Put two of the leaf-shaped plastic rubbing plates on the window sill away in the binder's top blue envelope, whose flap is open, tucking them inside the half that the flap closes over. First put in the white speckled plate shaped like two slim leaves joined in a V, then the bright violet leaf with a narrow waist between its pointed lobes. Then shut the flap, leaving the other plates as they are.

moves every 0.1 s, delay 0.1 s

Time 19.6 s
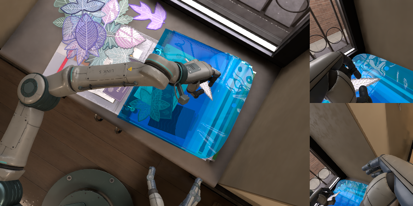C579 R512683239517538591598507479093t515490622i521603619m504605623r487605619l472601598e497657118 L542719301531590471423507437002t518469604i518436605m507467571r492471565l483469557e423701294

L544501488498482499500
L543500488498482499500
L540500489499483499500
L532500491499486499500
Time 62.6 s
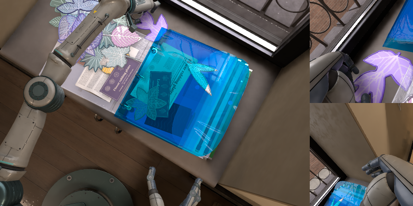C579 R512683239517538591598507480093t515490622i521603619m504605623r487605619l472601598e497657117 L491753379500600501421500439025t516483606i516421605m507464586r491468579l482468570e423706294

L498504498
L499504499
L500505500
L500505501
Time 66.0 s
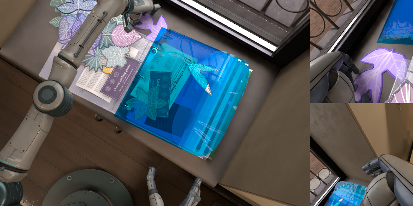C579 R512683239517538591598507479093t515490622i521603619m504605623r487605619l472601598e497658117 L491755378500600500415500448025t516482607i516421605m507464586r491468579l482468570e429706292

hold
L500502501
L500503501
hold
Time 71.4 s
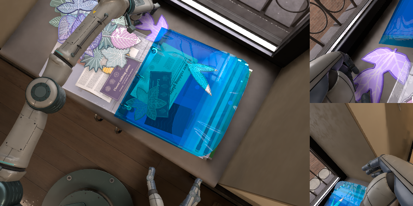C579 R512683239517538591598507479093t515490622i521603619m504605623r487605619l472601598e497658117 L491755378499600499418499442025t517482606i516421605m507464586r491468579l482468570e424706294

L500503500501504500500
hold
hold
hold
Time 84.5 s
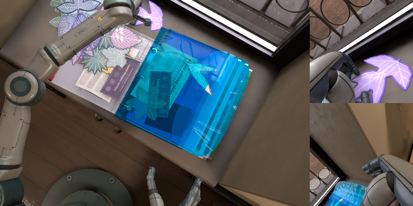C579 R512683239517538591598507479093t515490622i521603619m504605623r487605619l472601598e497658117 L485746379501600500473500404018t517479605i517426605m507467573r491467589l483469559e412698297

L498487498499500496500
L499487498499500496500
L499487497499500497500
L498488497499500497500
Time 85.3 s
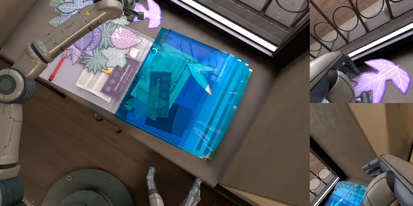C579 R512683239517538591598507480093t515490622i521603619m504605623r487605619l472601598e497658117 L484735377510599498473500404018t517479605i517426605m507467573r491467589l483469559e406695298

hold
R502510496 L499489497499499499500
R505520491 L499476492499497499500
R507525488 L500469487499495499500
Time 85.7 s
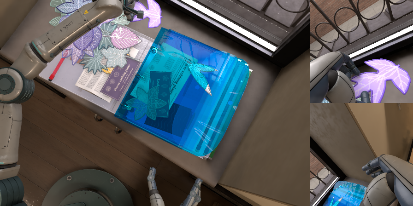C579 R513686238517538591598506480093t515490622i521603619m504605623r487605619l472601598e497658117 L483732376511599497475500403018t517479605i517426605m507467573r491467589l483469559e405694298

R507527486 L504468482499495499500e497493499
R507529487 L511475472498494499500
R507529488 L518485463497493499500
R508529488 L524492456498493499500
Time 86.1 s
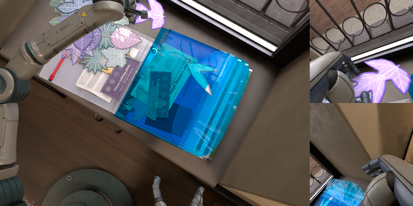C579 R516698233517538591598506480093t515490622i521603619m504605623r487605619l472601598e500663113 L487720366513599496483498401018t517479605i517426605m507467573r491467589l483469559e403690297

R508529487 L527495452498493499500
R507528487 L527497452497493499500
R507528487 L527497452497493499500e515493496
R506524489 L526497453498493499500
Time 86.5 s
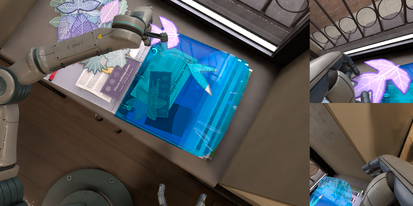C579 R520710227516538591598506480093t515490622i521603619m504605623r487605619l472601598e503669109 L498718346516599495494496400018t517479605i517426605m507467573r491467589l483469559e406686296

R505519492 L527497453497493499500
R503510495 L527497453497493499500
R501504498 L527497452498494498500e523489490
L526497453498494498500e524491489
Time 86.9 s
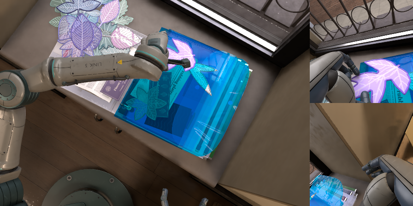C579 R521717224517538591598507479093t515490622i521603619m504605623r487605619l472601598e504673106 L508716328519598493503493400018t517479605i517426605m507467573r491467589l483469559e414681293

L526497453497493499500
L526497454497493499500
L526496453498493499500e530487479
L525497454498493499500e529491479
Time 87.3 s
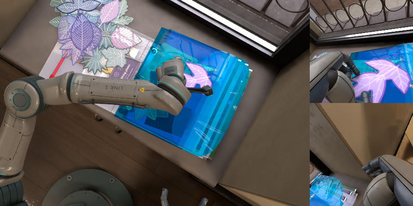C579 R521717224517538591598507479093t515490622i521603619m504605623r487605619l472601598e504673106 L521715305522597492515489402018t517479605i517426605m507467573r491467589l483469559e425676286

L523501458498494499500e527493479
L520503463498495498500e523494480
L516505468498496499500e519497482
L514506470499496499500e518499484
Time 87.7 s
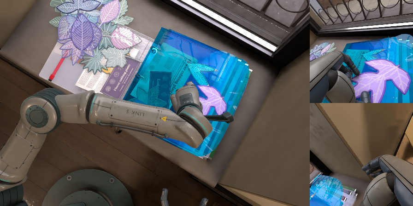C579 R522717224517538591598507479093t515490622i521603619m504605623r487605619l472601598e504673106 L531716287525597492523486404018t517479605i517426605m507467573r491467589l483469559e437672277

L514508472499496499500
L512508476499496499500
L509507480499497499500
L505503489
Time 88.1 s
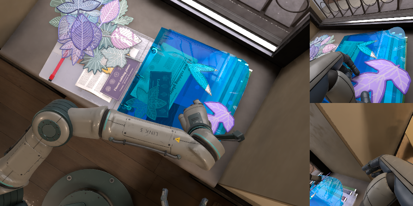C579 R522717224517538591598507479093t515490622i521603619m504605623r487605619l472601598e504673106 L537719276526596492529484406018t517479605i517426605m507467573r491467589l483469559e445672270

hold
hold
hold
hold
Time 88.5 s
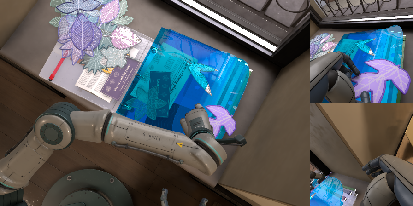C579 R521717224517538591598507479093t515490622i521603619m504605623r487605619l472601598e504673106 L537719274527596492529484406018t517479605i517426605m507467573r491467589l483469559e446672268

L500508499499500501500e501497496
L500516499499499502500e503497494
L500518499499499503500
L499518499499500503500
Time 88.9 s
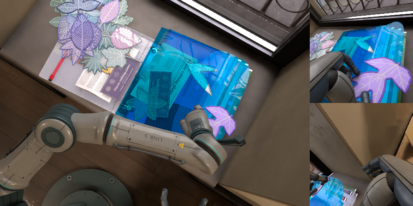C579 R521717224517538591598507479093t515490622i521603619m504605623r487605619l472601598e504673106 L537724273525596491530483406018t517479605i517426605m507467573r491467589l483469559e447671267

L499517500499500502500
L499514500
L500511500500500501500
L500509500
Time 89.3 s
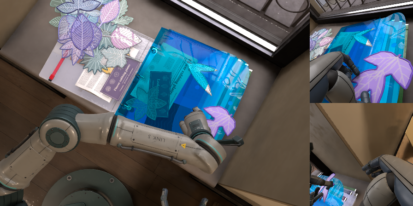C579 R521717224517538591598507479093t515490622i521603619m504605623r487605619l472601598e504673106 L537730273522597490531483406018t517479605i517426605m507467573r491467589l483469559e448673267

L500506500
L500502500
hold
hold
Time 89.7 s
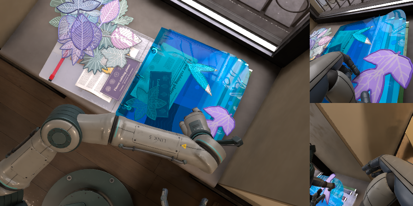C579 R521717224517538591598507479093t515490622i521603619m504605623r487605619l472601598e504673106 L537733273522597490531483406018t517479605i517426605m507467573r491467589l483469559e448674267

L498500500500497500500
L495501500499495499500
L495501500498495498500e495494500
L497500501498497496500e493492501
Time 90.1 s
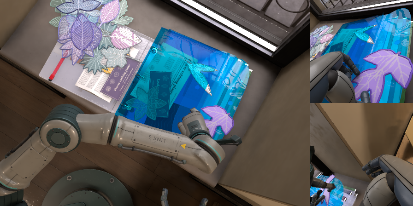C579 R522717224517538591598507479093t515490622i521603619m504605623r487605619l472601598e504673106 L536733273523597490535482408018t517479605i517426605m507467573r491467589l483469559e448673267

L498501501498499495500
L499501502497500494500e490494507
L499502501496500494500
L499501500497500495500e491494505
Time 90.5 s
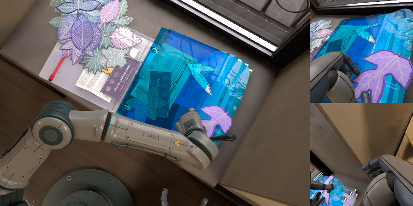C579 R521717224517538591598507479093t515490622i521603619m504605623r487605619l472601598e504673106 L535733274531594487535476410018t517479605i517426605m507467573r491467589l483469559e445670269

hold
L500500500500500499500
L500500500
hold
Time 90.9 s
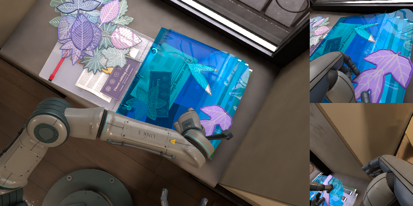C579 R521717224517538591598507479093t515490622i521603619m504605623r487605619l472601598e504673106 L535734273535593485534473410018t517479605i517426605m507467573r491467589l483469559e442669270

hold
L499501501499501499500
L498501501499501497500e494495502
L497501501500502498500e493492499
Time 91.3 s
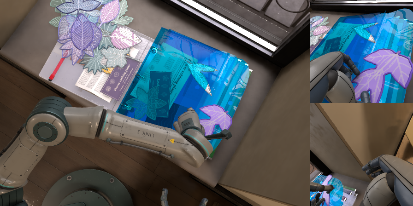C579 R521717224517538591598507479093t515490622i521603619m504605623r487605619l472601598e504673106 L535734274536592484533472410018t517479605i517426605m507467573r491467589l483469559e442669271

L497501501501503499500e495494499
L497501501502504499500
L497502501502505500500
L497502501502506500500
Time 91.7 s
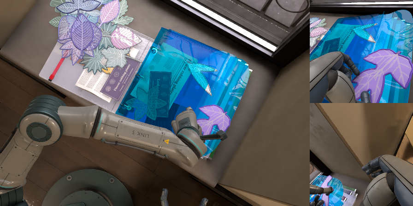C579 R521717224517538591598507479093t515490622i521603619m504605623r487605619l472601598e504673106 L534734274537592484528473408018t517479605i517426605m507467573r491467589l483469559e439666271

L497501500502505500500
L498501500502505499500
L498501500502505499500
L498501500502503500500
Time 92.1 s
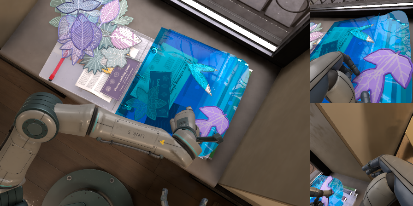C579 R521717224517538591598507479093t515490622i521603619m504605623r487605619l472601598e504673106 L533735274536592484520476405018t517479605i517426605m507467573r491467589l483469559e437666272

L500500500500500500500r500500501
Li500503499
L500500500499499500500
Lr500500501
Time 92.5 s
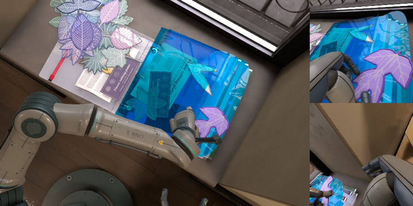C579 R521717224517538591598507479093t515490622i521603619m504605623r487605619l472601598e504673106 L532735274536592484519476405018t517479605i517426605m507467573r491467590l483469559e436666273

hold
Lr500500501
hold
L501500501501500502500
L501500500503500505500
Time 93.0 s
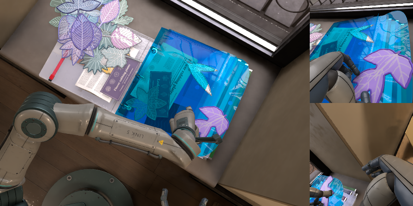C579 R521717224517538591598507479093t515490622i521603619m504605623r487605619l472601598e504673106 L532735274536592484520476405018t517479605i517426605m507467573r491467591l483469559e436666273

L501500500503500506500
L501500499503500506500
L500500500502500505500
hold
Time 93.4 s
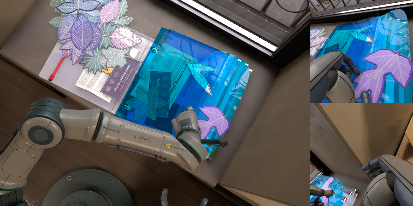C579 R521717224517538591598507479093t515490622i521603619m504605623r487605619l472601598e504673106 L533735274527595488522482404018t517479605i517426605m507467573r491467591l483469559e440666269

hold
Lt500502500i501500500r500500501
Lt498503502i500499500
Li499500500r500500502
